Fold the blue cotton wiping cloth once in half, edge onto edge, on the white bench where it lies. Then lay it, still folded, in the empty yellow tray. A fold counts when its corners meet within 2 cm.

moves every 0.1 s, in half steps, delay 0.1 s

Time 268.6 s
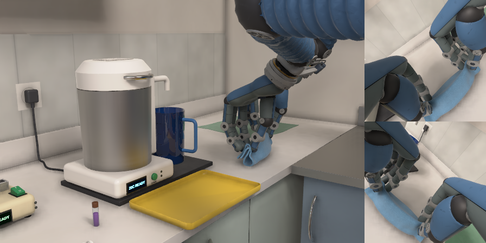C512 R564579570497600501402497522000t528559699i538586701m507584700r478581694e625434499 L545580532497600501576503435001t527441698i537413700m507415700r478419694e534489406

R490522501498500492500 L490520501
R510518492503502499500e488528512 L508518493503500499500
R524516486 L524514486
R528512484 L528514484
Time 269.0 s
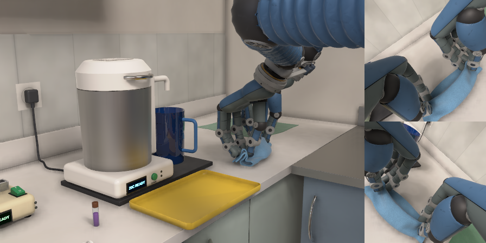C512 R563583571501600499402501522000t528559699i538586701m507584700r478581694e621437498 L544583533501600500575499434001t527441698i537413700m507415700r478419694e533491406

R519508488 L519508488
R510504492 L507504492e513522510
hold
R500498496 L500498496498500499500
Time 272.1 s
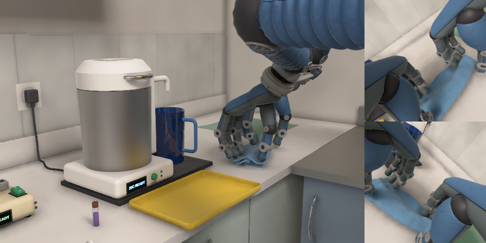C512 R566585569500600500403500522049t526537698i537612700m507612699r478614693e624436500 L547585531500600500576500434051t527464698i537387699m507387700r478386694e533493406

Rm500501500
Ri500501500
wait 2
Ri499501500m501501501
R502492497 L500494496
R504478498 L501478494
R506460497 L505460491
R509448496 L507446488
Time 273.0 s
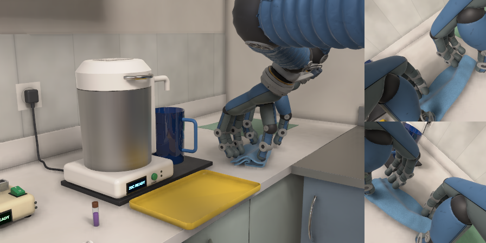C512 R566583569500600500403500522050t526537698i537613700m508613700r478614693e625434499 L547583531500600500575500434051t527464698i537387699m507387700r478386694e533491406

R511446497 L507448488e507484504
R508462498 L503464490e507498504
L503482495
hold
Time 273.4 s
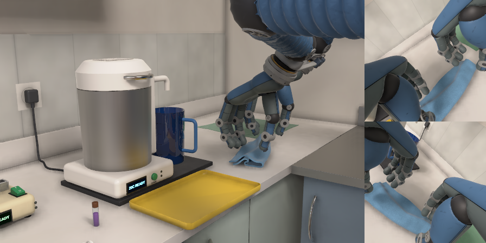C512 R568576569500600501403500522050t526537698i537613700m508613700r478614693e626430497 L548577530500600501576501434051t527464698i537387699m507387700r478386694e532487405

hold
L500496496
hold
hold
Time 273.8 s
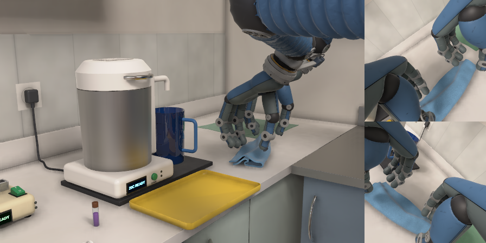C512 R568577569500600500403500522050t526537698i537613700m508613700r478614693e626430496 L548576530500600500576500434051t527464698i537387699m507387700r478386694e532487405

hold
L500496496
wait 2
L498494496
L491494499502506501500
L484494504505514503500
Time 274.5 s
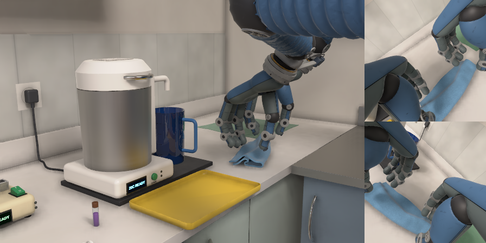C512 R568576569500600500403500522050t526537698i537613700m508613700r478614693e626430496 L548576530500600500575500434051t527464698i537387699m507387700r478386694e531487405

L475496506507522504500
R500496496 L472496509509526505500
L467496509509528505500
L466494510509530505500e468518479
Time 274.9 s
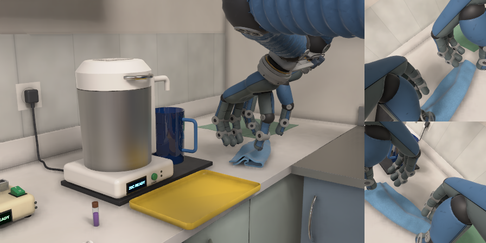C512 R567576569500600500403500522050t526537698i537613700m508613700r478614693e626430496 L544576531498600503568504427051t527464698i537387699m507387700r478386694e528487402

L466494510509530505500e468524479
L468496511509530505500
L465496512509528505500
L466498510510528503500
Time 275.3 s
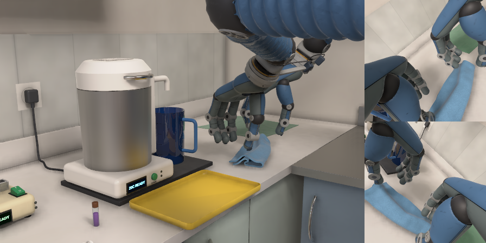C512 R567576569500600500403500522050t526537698i537613700m508613700r478614693e626430496 L538576535495600508552510415051t527464698i537387699m507387700r478386694e520488397

L464502509510528503500
L467510509510526503500
L473524507508518502500
L483534506
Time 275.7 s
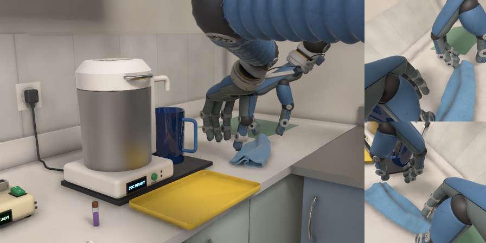C512 R567576569500600500403500522050t526537698i537613700m508613700r478614693e626430496 L532577537494599513538514409051t527464698i537387699m507387700r478386694e516490393

L491528504
hold
hold
hold
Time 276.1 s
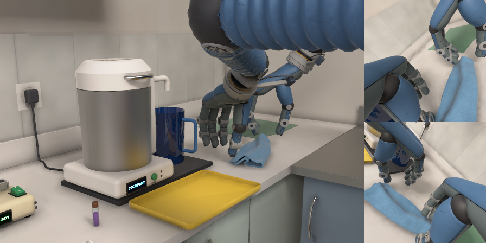C512 R567577569500600500403500522050t526537698i537613700m508613700r478614693e626430497 L530582539495599515535516408051t527464698i537387699m507387700r478386694e516493394

hold
L500498496
hold
hold
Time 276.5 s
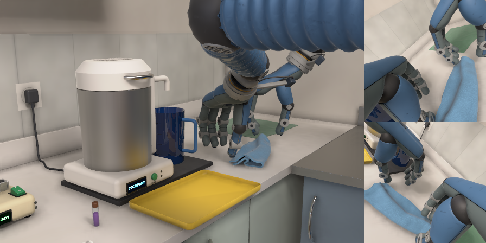C512 R567576569500600500403500522050t526537698i537613700m508613700r478614693e626430496 L530582539494599515536516408051t527464698i537387699m507387700r478386694e516493393

L502500497
Le511518509
hold
hold
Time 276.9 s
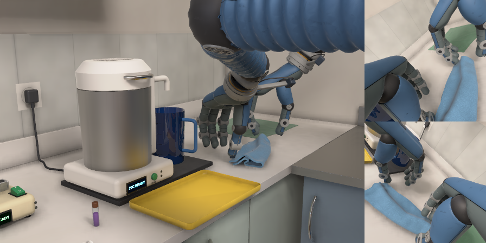C512 R567576569500600500403500522050t526537698i537613700m508613700r478614693e626430496 L530582539495599515536516408051t527464698i537387699m507387700r478386694e516493394

hold
L502498497
L502508497
L502518497
L500520496
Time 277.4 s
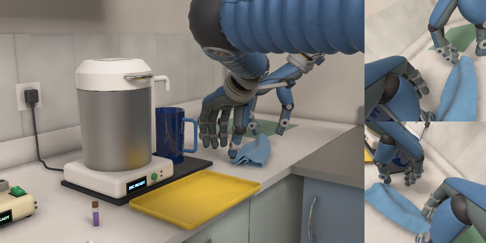C512 R568576569500600500403500522050t526537698i537613700m508613700r478614693e626430496 L531583539495599515536516408051t527464698i537387699m507387700r478386694e516494394

hold
L500504496
L502502497
hold
L502500497
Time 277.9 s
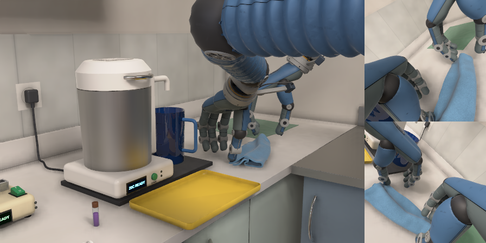C512 R568576569500600500403500522050t526537698i537613700m508613700r478614693e626430496 L530585539495599515536516408050t527463698i537387699m507387700r478386694e516495394

Lt499499500
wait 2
L496500502t500500501
L487498511
L476498521
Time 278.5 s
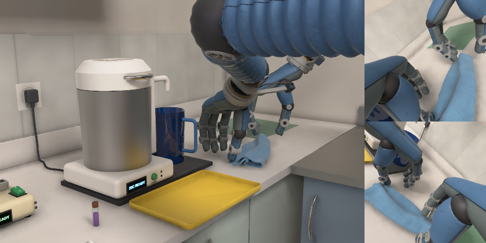C512 R568576569500600500403500522050t526537698i537613700m508613700r478614693e626430496 L530585539495599515536516408050t526463698i537387699m507387700r478386694e517496395

L469498526
L465496528
L465494528
L467494529
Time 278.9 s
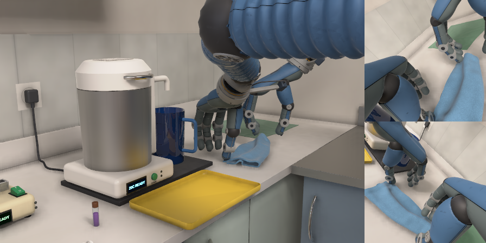C512 R567577569500600500403500522050t526537698i537613700m508613700r478614693e626430496 L525585544495599513536514408050t526463699i537387699m507387700r478386694e521497398

L466492526t500500499
L474492522
hold
L495494501
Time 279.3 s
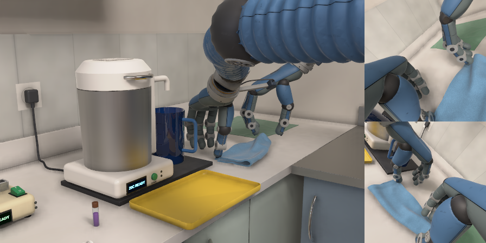C512 R567577569500600500403500522050t526537698i537613700m508613700r478614693e626430496 L520585549495599514536514408050t526463698i537387699m507387700r478386694e525499401

hold
hold
hold
L501478494t500497500i500503500m500505499r500504500
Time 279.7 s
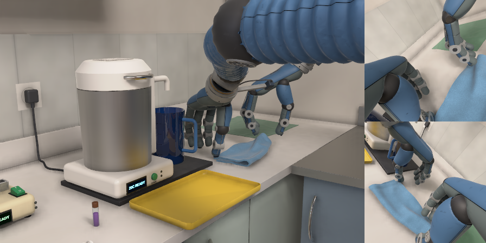C512 R567576569500600500403500522050t526537698i537613700m508613700r478614693e626430496 L519585550495599515536516408050t526463698i537387699m507387700r478386694e525499400

L501464494t500489500i500511500m500513499r500512500
L504458489498494499500i500511500m500512500
L507464481495490497500t500490500i500512500m500511500r500512500
L510478476493484496500t500491500i500510500m500504500r500505500
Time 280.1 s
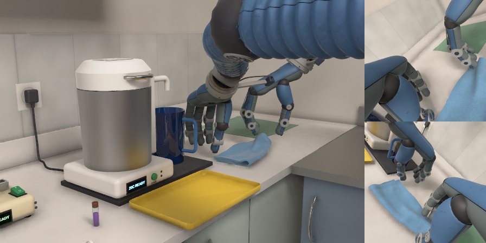C512 R567576569500600500403500522050t526537698i537613700m508613700r478614693e626430496 L519581550494599515536516408032t526455698i537396700m507398699r478396694e524496400

L509488473493482496500t500492500i500505500m500505500r500505500
L510494471493482496500t500498500i500504500m500504500r500504500
L510496471493482496500i500501500m500499500
L510496471492482498500t500497499i500504499m500501499
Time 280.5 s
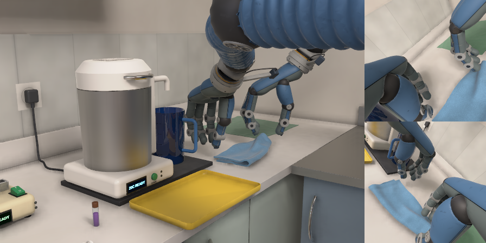C512 R568576569500600500403500522050t526537698i537613700m508613700r478614693e626430496 L521579545496599511547512412016t527446698i537405700m507405699r478404694e524491400

L510496471490482497500t500498500i500501500m500501500e525512517
L510496471490482497500t500495499i500503499
L512496472491482495500t501490497i500506498m500504499
L512496472491482495500t500500501i500499500m500501500
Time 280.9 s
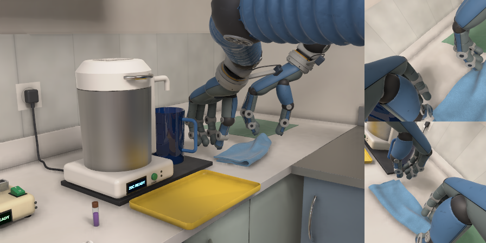C512 R568576569500600500403500522050t526537698i537613700m508613700r478614693e626430496 L522579541497600507555508417013t527444697i537407699m507405699r478405694e524490400

L512496472491482495500t500499500i500501500
L512496472491482495500t500496499i500502500m500501500
L510498476493484496500t500503501i500498501m500499501
L508496482
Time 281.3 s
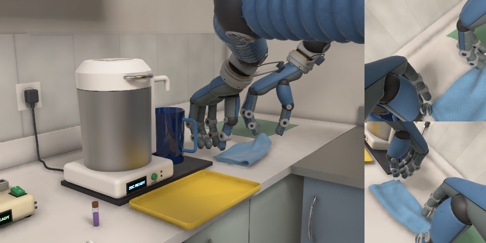C512 R567576569500600500403500522050t526537698i537613700m508613700r478614693e626430496 L524579537499600502565502424004t527439696i537411698m507407699r478405694e526488401

Lt499506502
hold
L500496496i500499500
hold
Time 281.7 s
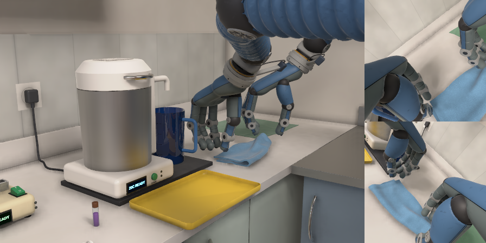C512 R567576569500600500403500522050t526537698i537613700m508613700r478614693e626430496 L525579535500600501567501426012t526444698i537406700m507406700r478405694e526488402

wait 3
L500494496
hold
hold
L500498496500502500500
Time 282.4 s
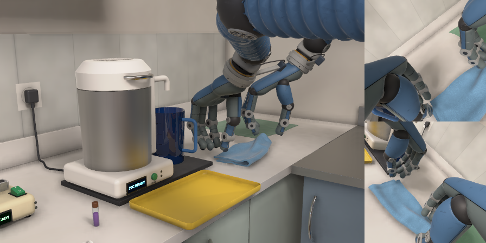C512 R567576569500600500403500522050t526537698i537613700m508613700r478614693e626430496 L525579535500600501567501426013t526444698i537406700m507406700r478405694e527488402

L500504496500506500500
L502510497502510501500
L502514497502512501500
L504514498502512501500
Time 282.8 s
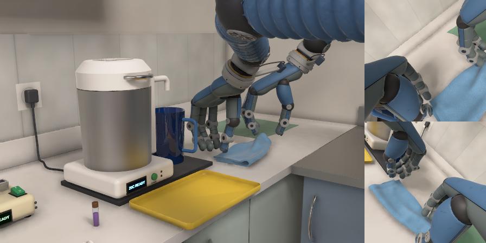C512 R567576569500600500403500522050t526537698i537613700m508613700r478614693e626430496 L525580536500600501564501423013t526444698i537406700m507406700r478405694e526488401

L502514497502512501500
L504514498502512501500
L503514495502512501500
L502518497502510501500
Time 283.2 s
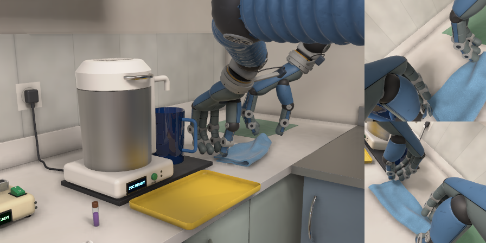C512 R567576569500600500403500522050t526537698i537613700m508613700r478614693e626430496 L525583536499600501559502419013t526444698i537406700m507406700r478405694e525490400

L500526496502508501500
L500526496
L502520497
L503512495
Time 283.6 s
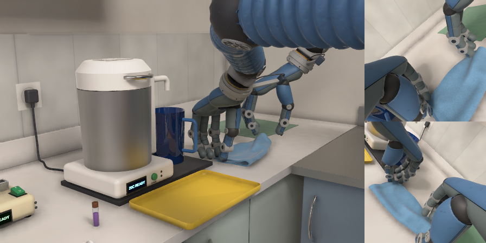C512 R568576569500600500403500522050t526537698i537613700m508613700r478614693e626430496 L525587536498600502555503416013t526444698i537406700m507406700r478406693e524492400

L503508495
L503504495r499498502
L504502493r499497502
hold
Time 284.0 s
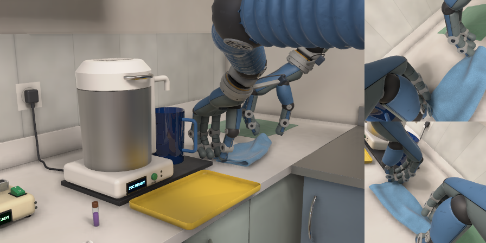C512 R568577569500600500403500522050t526537698i537613700m508613700r478614693e626431496 L525587536497600502555503416013t526444698i537406700m507406700r478407693e524492400

Lt500501500
Lr500496502
L501504494
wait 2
L502504492t500510500i500492500m500492500r500487502
L506502490t501520499i500483500m500486499r500475502
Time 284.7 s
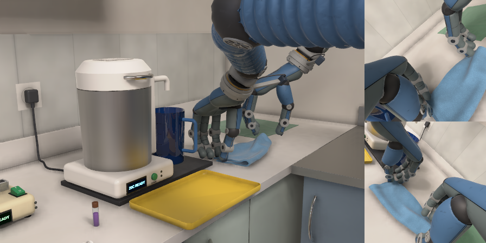C512 R568576569500600500403500522050t526537698i537613700m508613700r478614693e626430496 L525587536497600502555503416013t526445698i537406700m507406700r478406693e524492400

L508502486t501532499i500477500m500483499r500464501
L508500486t501538497i500478500m500480500r501469501
L509498484t501542496i500475500m500475501r501482499
L512500484t500534496i500481500m500477500r500490499
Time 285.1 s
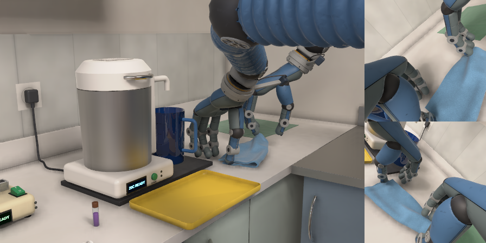C512 R567577569500600500403500522050t526537698i537613700m508613700r478614693e626430496 L526587535498600502555503416072t528480696i537380700m507384699r479371694e523491399

L511500485i500488500m500485500
L511498485t499507499r499497500
L511498485t499499500
L509500484t499494501
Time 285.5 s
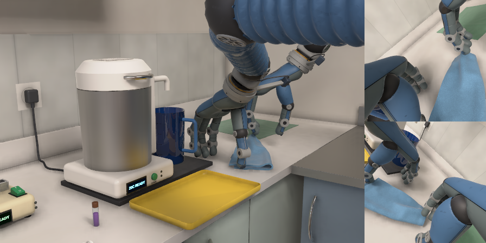C512 R568576569500600500403500522050t526537698i537613700m508613700r478614693e626430496 L528588533498600502555503417115t527506693i537365700m507365700r478363694e522490398

L509502484t500490502
L508504486t500490502
L508504486t500489501
L508504486t500489500
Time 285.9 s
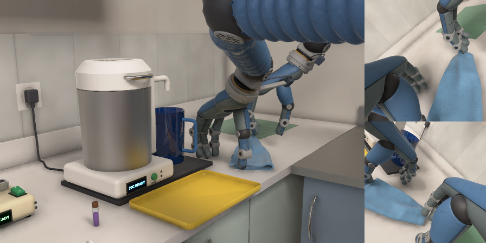C512 R568576569500600500403500522050t526537698i537613700m508613700r478614693e626430496 L529588531499600502555502416106t526496695i537365700m507365700r478363694e521489398

L508504486t500492500
L508502486t500494501
L508502486t500496501
L508502486t500496501
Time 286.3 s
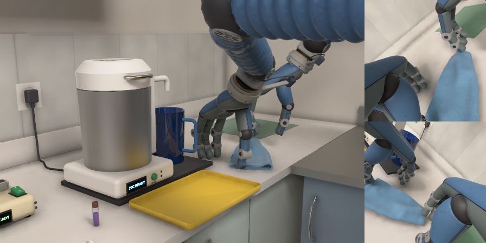C512 R567576569500600500403500522050t526537698i537613700m508613700r478614693e626431496 L530588530499600501555502417096t526486696i537365700m507364700r478363694e520488397

L511502485
L511502485t500499501
L511502485
L511502485t501502501
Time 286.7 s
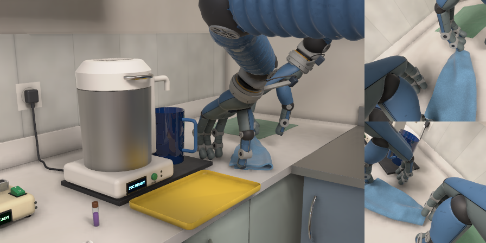C512 R567576569500600500403500522050t526537698i537613700m508613700r478614693e626431496 L531588528499600501555502417090t526481696i537365700m507364700r478363694e519487396

L512504484t501504501
L512504484
L512504484t501505501
L511504485t501505501
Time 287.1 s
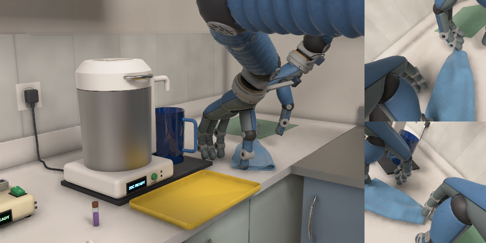C512 R567576569500600500403500522050t526537698i537613700m508613700r478614693e626430496 L533587527499600502555502417091t526481697i537365700m507364700r478363694e519486396

L509504484t501505501
L509504484t501505501
L509504484
L509504484
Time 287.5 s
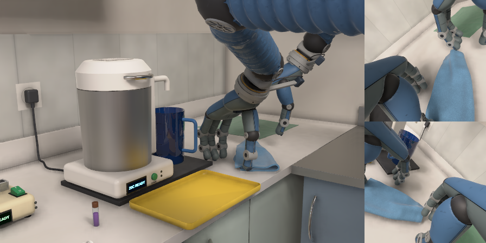C512 R568576569500600500403500522050t526537698i537613700m508613700r478614693e626431496 L535587525499600501555502417094t527484698i537365700m507364700r478363694e518485395

L508504486t500504500
hold
Lr500501500
hold
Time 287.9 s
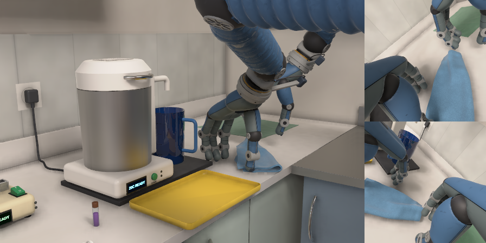C512 R568576569500600500403500522050t526537698i537613700m508613700r478614693e626431496 L536587523499600501555502416096t527486698i537365700m507364700r478363694e517484394

hold
L500480496
L501462494r500501499
L504446493503502502500t500502500
L506442490502506501500t500499500
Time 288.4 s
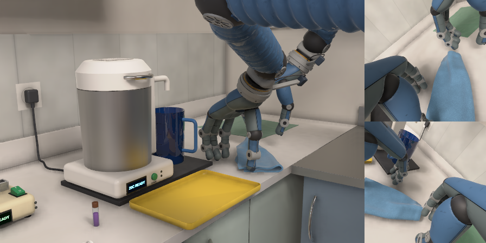C512 R567577569500600500403500522050t526537698i537613700m508613700r478614693e626430496 L536586523499600501555502416097t527488698i537365700m507364700r478364694e517483394

L506458490t500498500e498492496
Lr500500501e501508503
Lt500498500
hold
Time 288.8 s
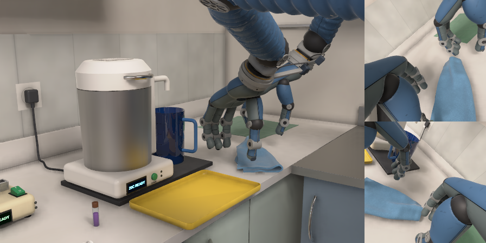C512 R568576569500600500403500522050t526537698i537613700m508613700r478614693e626430496 L536578522498600502553503415096t527487698i537365700m507364700r478364694e516479392

hold
L502496497
hold
L503496495t500497500i500504500m500504500r500504500
L507494488500506500500t500489500i500512500m500512500r500512500
